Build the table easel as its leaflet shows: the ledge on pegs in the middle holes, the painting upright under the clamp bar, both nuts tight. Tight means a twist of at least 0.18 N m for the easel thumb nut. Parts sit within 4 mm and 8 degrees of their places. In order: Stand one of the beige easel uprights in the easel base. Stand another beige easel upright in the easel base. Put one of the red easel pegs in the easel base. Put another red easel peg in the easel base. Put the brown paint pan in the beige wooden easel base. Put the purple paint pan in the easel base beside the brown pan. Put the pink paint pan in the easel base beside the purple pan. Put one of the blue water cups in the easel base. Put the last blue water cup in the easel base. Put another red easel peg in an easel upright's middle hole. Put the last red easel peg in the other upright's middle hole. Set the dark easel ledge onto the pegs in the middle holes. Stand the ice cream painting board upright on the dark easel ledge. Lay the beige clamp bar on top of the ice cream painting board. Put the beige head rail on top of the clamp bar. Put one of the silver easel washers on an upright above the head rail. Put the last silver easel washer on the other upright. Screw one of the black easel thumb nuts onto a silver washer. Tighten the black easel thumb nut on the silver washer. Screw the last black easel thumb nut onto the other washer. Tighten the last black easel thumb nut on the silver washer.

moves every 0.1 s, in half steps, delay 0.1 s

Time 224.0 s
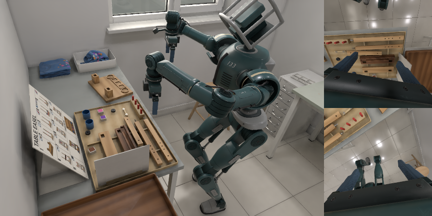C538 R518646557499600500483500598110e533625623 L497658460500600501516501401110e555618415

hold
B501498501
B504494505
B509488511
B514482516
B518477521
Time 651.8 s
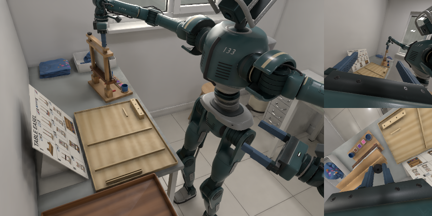C538 R429632554501600499513499401024e492601586 L567609367423487562562500578110e664601382

R500500500502530500500
R500500500502532500500
R500500500500532500500
R500500500500532500500
R500500500500532500500
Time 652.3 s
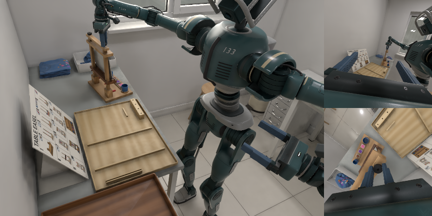C538 R429632554501600499481499402024e492601586 L567609367423487562562500578110e664601382

R500500500500532500500
R500500500500524500500
R500500500500512500500
hold
hold
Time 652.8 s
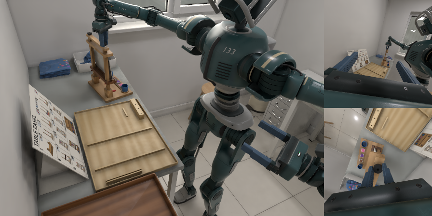C538 R429632554501600499462499408024e492601586 L567609367423487562562500578110e664601382

R500500500500504500500
R500500500500528500500
R500500500500556500500
R500500500500570500500
R500500500502572500500
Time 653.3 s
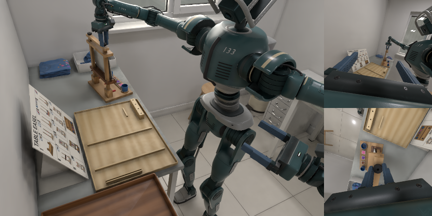C538 R430632554501600499439499421024e492601586 L567609367423487562562500578110e664601382

R500500500502572500500
R500500500500572500500
R500500500500572500500
R500500500500572500500
R500500500500572500500
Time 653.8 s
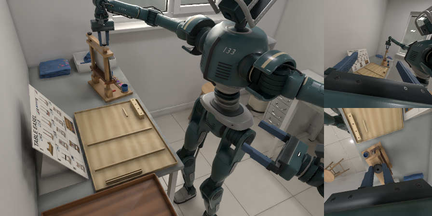C538 R430632553500600499403500474024e492601586 L567609367423487562562500578110e664601382

R500500500500572500500
R500500500500572500500
R500500500500566500500
R500500500500542500500
R500500500500516500500
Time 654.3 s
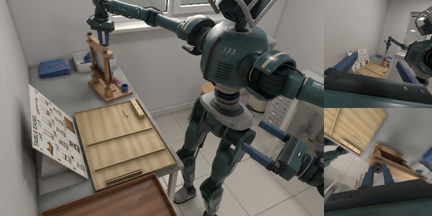C538 R430632553499600499406500535024e492602586 L567609367423487562562500578110e664601382

hold
hold
R500500500500500500515
R500500500500500500514
hold
